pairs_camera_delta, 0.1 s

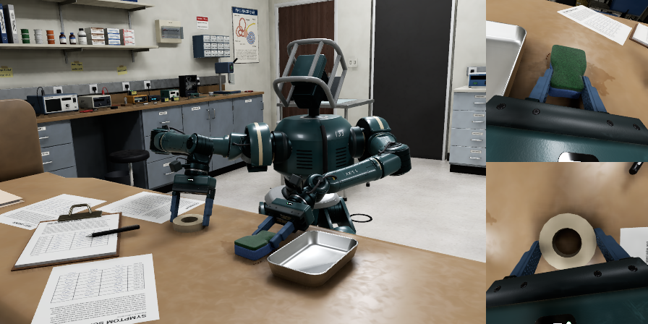R -145 158 1158, -12 98 -19, -92 -4 38, 89. L 54 181 1007, -65 54 -54, -69 -12 71, 48. Camera 421, -4 -97 -22

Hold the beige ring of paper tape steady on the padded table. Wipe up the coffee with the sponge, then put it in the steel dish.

R: position x=+0 y=+0 z=+0 grip=-6 | L: position x=-23 y=-6 z=+37 rotation rx=+0.5 ry=+6.9 rz=+1.1 grip=-1
